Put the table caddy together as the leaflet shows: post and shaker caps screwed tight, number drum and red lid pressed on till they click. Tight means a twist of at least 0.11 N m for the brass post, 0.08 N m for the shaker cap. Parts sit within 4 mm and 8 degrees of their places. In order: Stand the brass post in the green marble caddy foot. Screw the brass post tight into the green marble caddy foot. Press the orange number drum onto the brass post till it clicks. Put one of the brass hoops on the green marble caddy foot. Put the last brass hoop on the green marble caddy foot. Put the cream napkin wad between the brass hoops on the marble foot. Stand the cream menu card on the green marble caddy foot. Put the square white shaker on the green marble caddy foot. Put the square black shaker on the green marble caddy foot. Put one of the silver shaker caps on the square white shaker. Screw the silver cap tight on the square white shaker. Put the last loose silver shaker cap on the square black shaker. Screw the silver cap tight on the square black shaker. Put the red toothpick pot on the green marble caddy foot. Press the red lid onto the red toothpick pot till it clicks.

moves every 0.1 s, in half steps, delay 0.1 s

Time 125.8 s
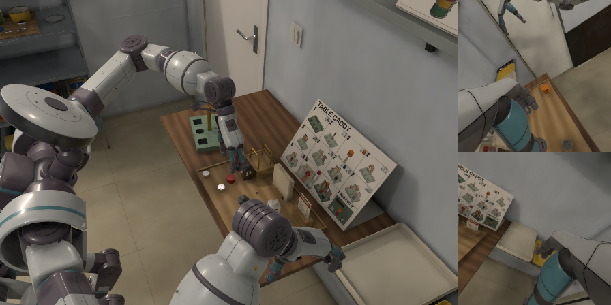C543 R539703368500600500596500527119t521487652i530630654m506630655e448718298 L501743497499600500453499588065t521485653i533400655m509400654e411691600

L526520399e572484444
L526518399
L527518398
L526520394e571490430
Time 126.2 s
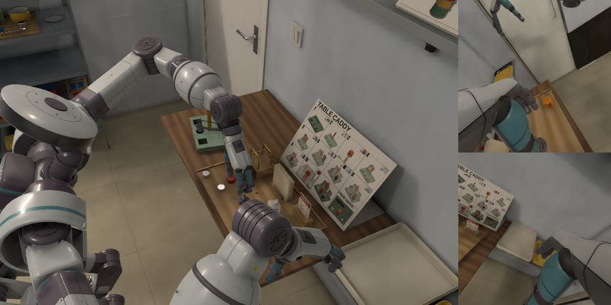C543 R539703368500600500596500527119t521487652i530630654m506630655e449718298 L507747472499600500453499588065t521485653i533400655m509400654e431687584

L523528394e567484426
L519540404
L513552421
L511556452
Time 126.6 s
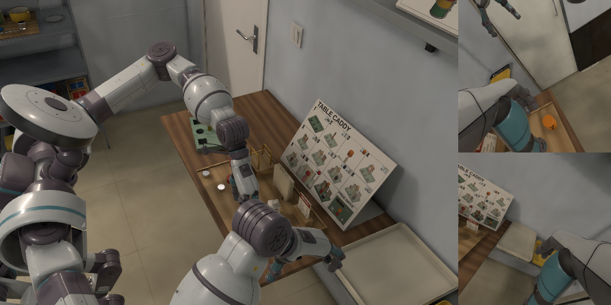C543 R539703367500600500596500527119t521487652i530630654m506630655e448718298 L511754451499600500453499588065t521485653i533400655m509400654e444687570

L510550479e520516480
L507530496e507506493
Le503504497
hold
